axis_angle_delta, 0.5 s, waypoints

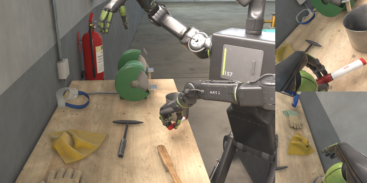R 327 -474 415, 0 0 -100, 100 0 0, 96, tips 15 -12 123, 21 106 124, 4 106 125, -13 107 122, -28 104 102. L 321 -163 59, -11 -4 -99, -18 98 -2, 15, tips 15 -30 124, 24 -59 126, 6 -60 125, -10 -41 57, -21 -41 52. Camera 1171 486 648, -66 -65 -38, -70 71 -2

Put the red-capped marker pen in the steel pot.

right position: 0.0 0.0 0.0; rotation: -0.66 -0.75 0.07 0.1
left position: -4.5 -3.0 8.6; rotation: -0.45 -0.45 -0.77 33.7; gripper: 0.0; thumb: 0.2 -1.7 -0.5; index: -0.2 0.9 -0.3; middle: 0.0 0.7 -0.3; ring: -0.1 -0.1 -0.1; little: 0.0 -0.1 -0.1
